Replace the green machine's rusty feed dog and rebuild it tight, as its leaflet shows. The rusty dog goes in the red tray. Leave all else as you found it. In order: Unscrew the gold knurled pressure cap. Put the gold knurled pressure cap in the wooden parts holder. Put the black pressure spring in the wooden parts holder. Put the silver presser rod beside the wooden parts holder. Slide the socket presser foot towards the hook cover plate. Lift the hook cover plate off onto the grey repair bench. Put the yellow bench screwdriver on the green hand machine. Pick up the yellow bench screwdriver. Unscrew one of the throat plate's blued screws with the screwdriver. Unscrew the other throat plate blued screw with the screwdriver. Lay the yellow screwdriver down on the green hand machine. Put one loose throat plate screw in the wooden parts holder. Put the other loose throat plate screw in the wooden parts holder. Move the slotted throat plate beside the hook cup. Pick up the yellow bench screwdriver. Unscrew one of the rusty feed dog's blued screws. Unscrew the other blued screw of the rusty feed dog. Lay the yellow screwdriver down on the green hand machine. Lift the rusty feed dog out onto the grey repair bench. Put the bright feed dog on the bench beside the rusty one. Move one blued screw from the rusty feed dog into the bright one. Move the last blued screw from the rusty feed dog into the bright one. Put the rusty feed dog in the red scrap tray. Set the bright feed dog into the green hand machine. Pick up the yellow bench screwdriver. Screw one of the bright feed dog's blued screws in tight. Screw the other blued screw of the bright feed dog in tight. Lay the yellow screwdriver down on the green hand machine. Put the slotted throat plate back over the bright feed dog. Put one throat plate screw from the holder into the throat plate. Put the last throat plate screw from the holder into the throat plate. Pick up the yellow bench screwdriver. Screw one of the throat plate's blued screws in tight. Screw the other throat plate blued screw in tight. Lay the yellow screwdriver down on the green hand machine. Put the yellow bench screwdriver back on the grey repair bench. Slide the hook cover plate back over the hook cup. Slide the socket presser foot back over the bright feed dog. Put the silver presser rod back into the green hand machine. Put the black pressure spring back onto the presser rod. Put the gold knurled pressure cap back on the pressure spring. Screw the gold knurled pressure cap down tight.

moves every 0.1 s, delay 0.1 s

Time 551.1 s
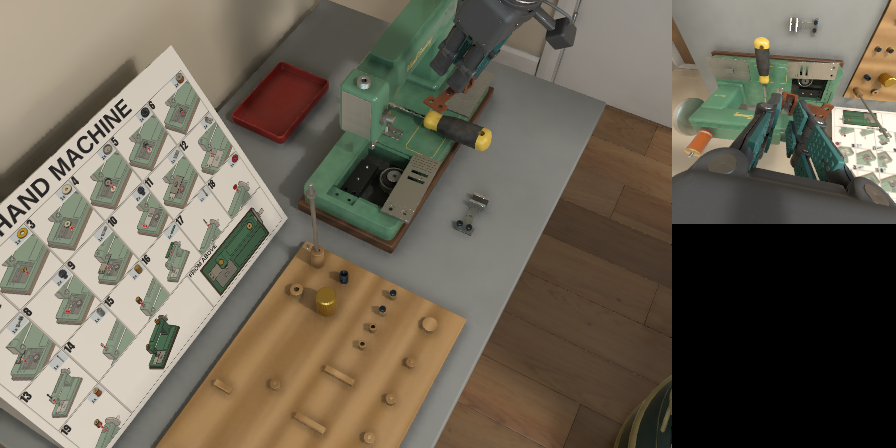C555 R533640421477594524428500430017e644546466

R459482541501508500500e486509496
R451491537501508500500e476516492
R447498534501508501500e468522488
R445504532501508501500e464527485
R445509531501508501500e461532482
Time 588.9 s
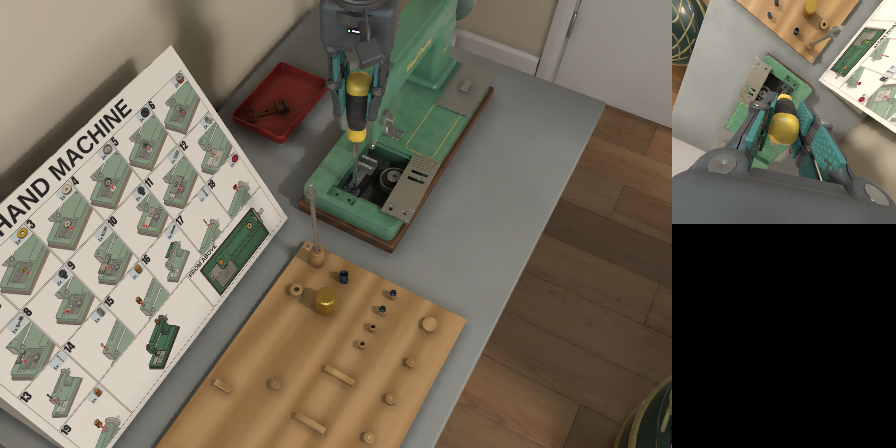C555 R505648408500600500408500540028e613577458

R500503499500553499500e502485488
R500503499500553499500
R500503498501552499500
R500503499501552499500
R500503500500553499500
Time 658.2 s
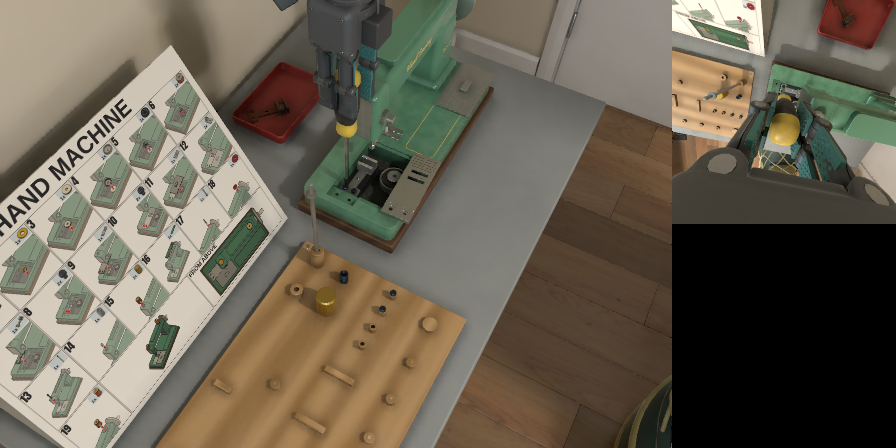C555 R502647410500600500537500593027e613570450

R500499500500447500500
R500500500500449500500
R500500499500449500500
R500500500500448501500e498511508
R500499500500448501500
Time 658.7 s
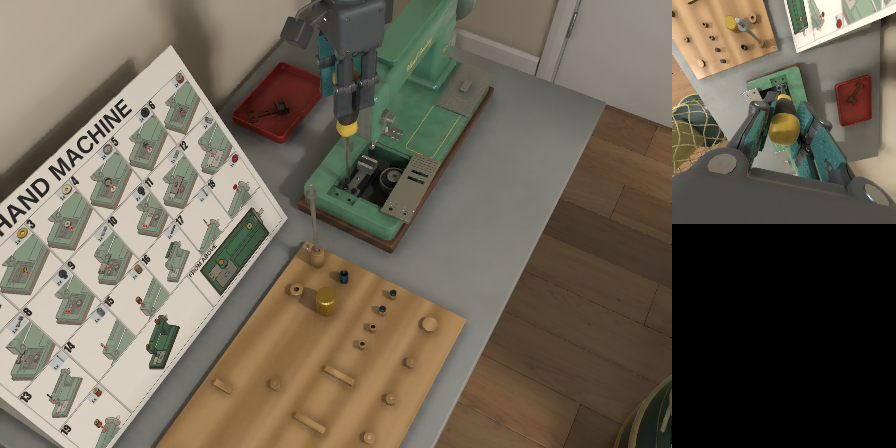C555 R502647410500600500441499581027e612578456

R500499500500448500500
R500500500500448500500
R500500500500449500500
R500500500500449500500
R500499500500453500500
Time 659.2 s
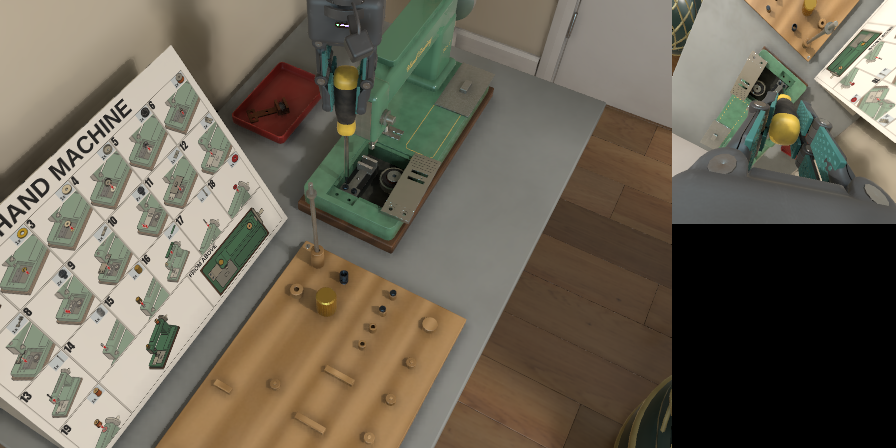C555 R502647410500600500400500504027e611583459

R500500499500461500500
R500500499500472500500
R500500499500483500500
R501500499500491500500
hold
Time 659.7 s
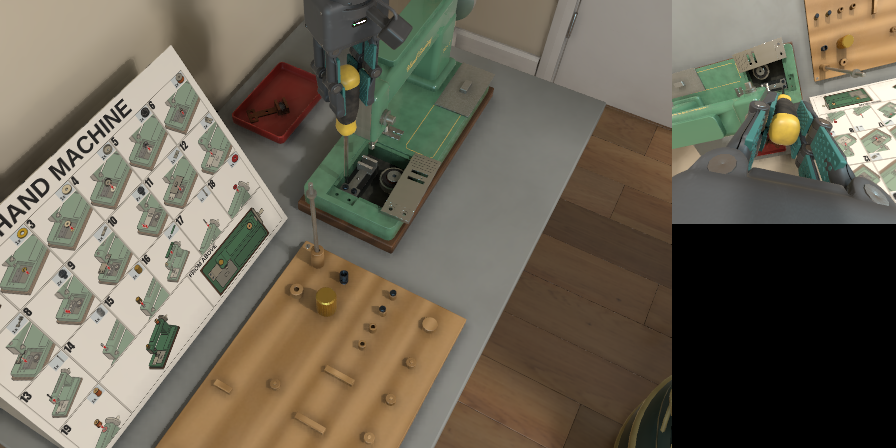C555 R502648410500600500414500449027e610588461

R500499500
hold
hold
R500502498500493500500
R500503497500487501500e500500500
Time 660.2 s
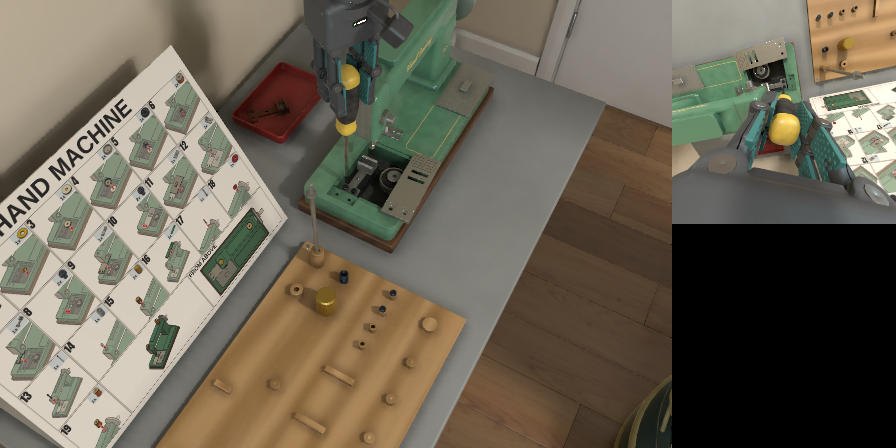C555 R502648410500600500416500445027e610588461

R500502498500491501500
R501499499500497500500
hold
hold
R500500500500502500500
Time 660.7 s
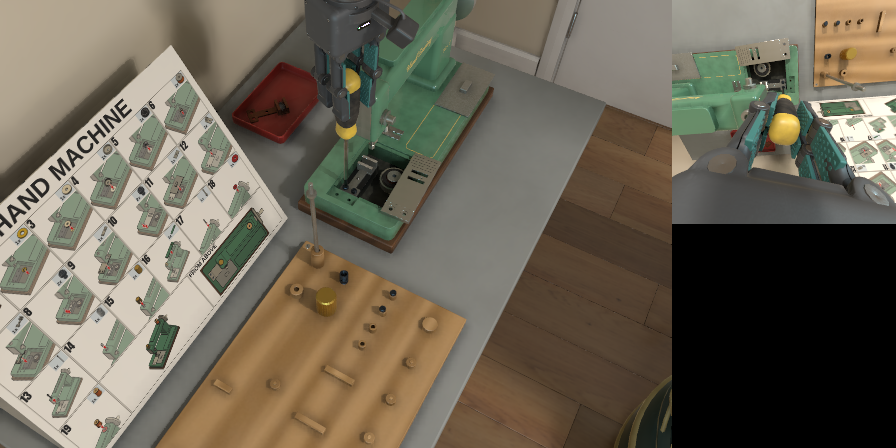C555 R502648409500600500421500438027e610588461

R500500500500504500500
R500501500
R500502499500502500500
R500502499500510500500
R500502500500520500500
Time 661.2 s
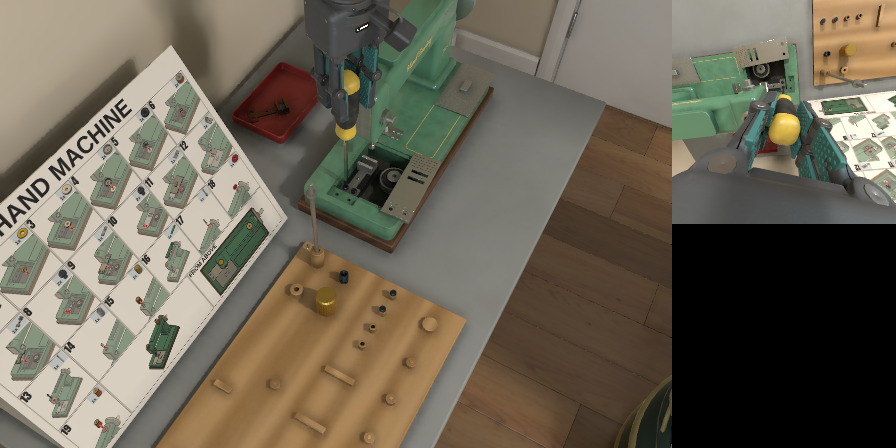C555 R501649409500600500415500447027e610588461

R500503500500530500500
R500503500500538499500
R499503500500541499500
R499503500500542499500
R499503501500542499500
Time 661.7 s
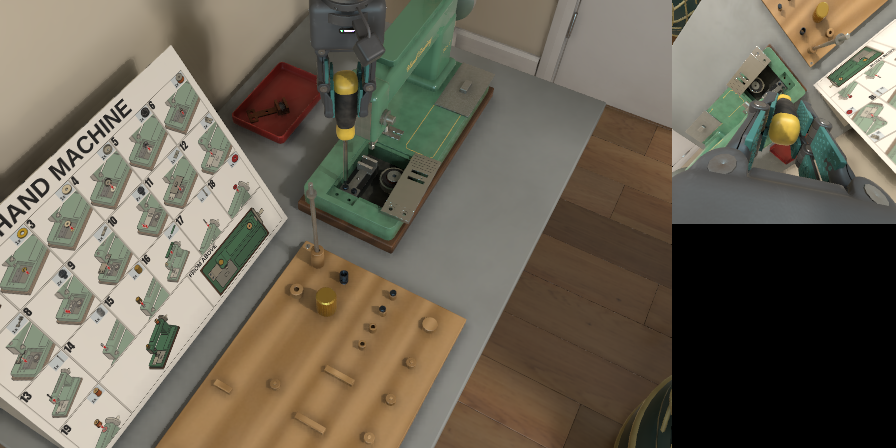C555 R501649410500600500401500513027e611584459

R500503501500542499500
R500503501500543499500
R500503501500543499500
R500503501500542499500e501488492
R500503501501542499500
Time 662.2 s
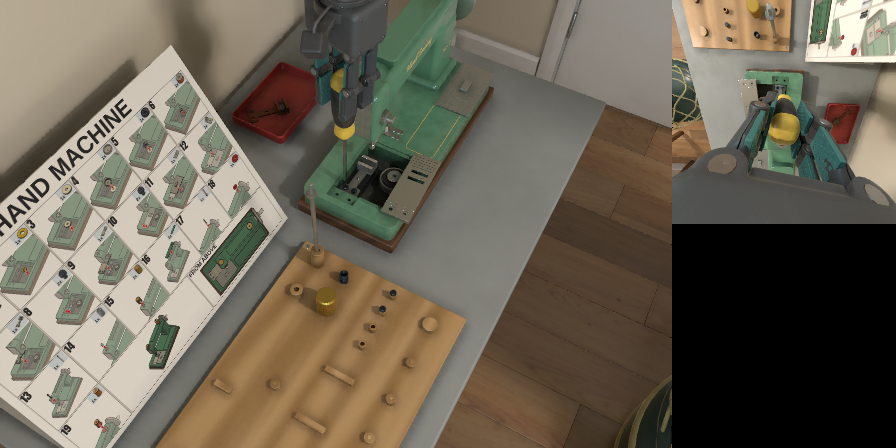C555 R501649410499600499442500581027e612579456

R501503500501542499500
R501503501501542499500
R501503501500541499500
R501503501500541499500
R501503501500542499500
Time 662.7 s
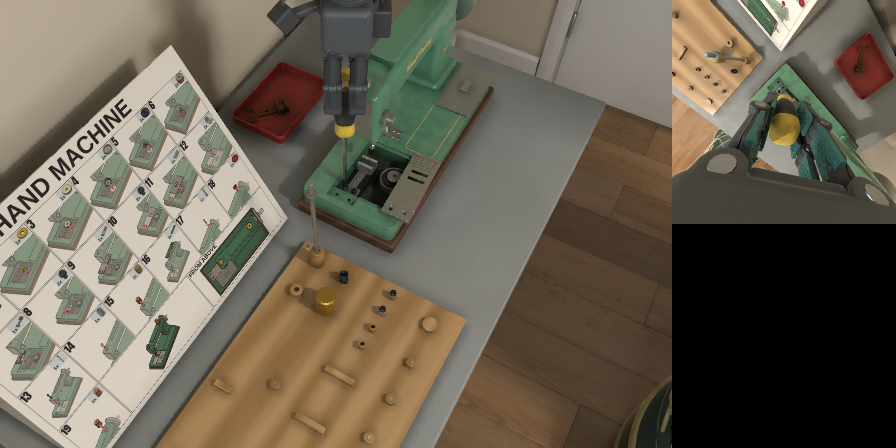C555 R501649411499600500518500598027e613573452

R501503500500543498500
R501503500500542498500
R502503500501542499500e502487486
R502503500501542499500
R502504500501539498500
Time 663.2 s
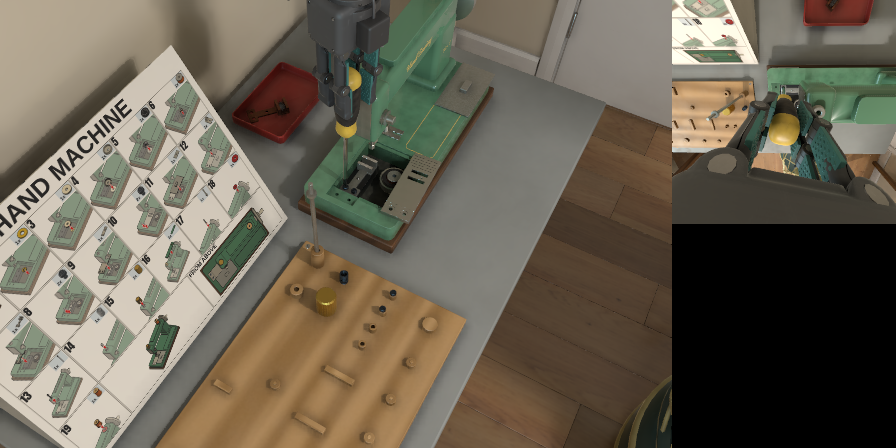C555 R502649411499600499584501555027e614566446

R501503500501524498500
hold
hold
R501500501501496499500
R501498500501489499500
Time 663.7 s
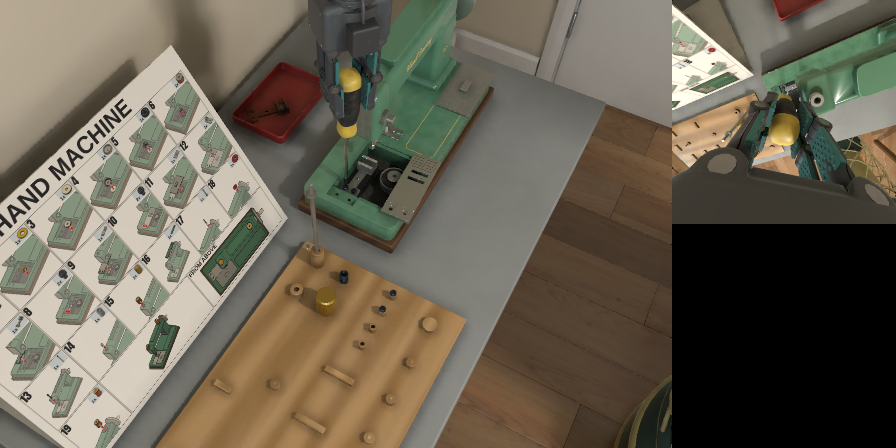C555 R502649411499600500593501538027e615565445

R500496498500472499500
R498496497500455500500
R498498499500447501500e497512511
R499499500500446501500
R500499499500447500500
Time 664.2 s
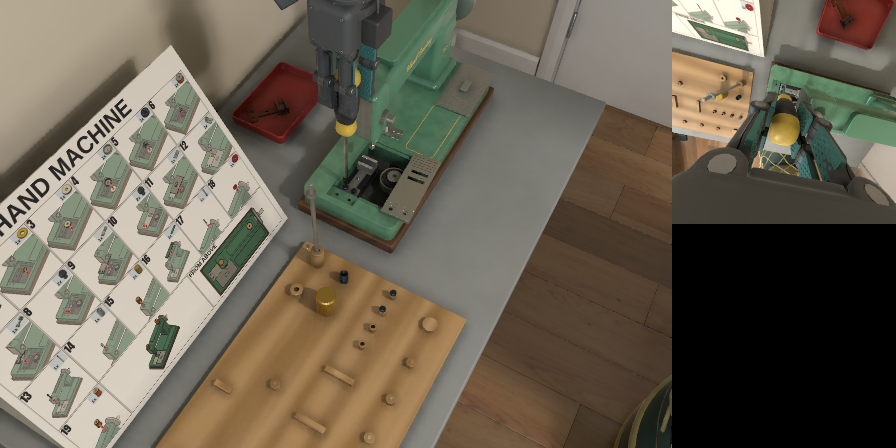C555 R502648410500600501536500593027e613571450

R500499500500448500500
R500500500499449500500
R500500500499449500500
R500500500500449501500
R499500499500448501500e498509506
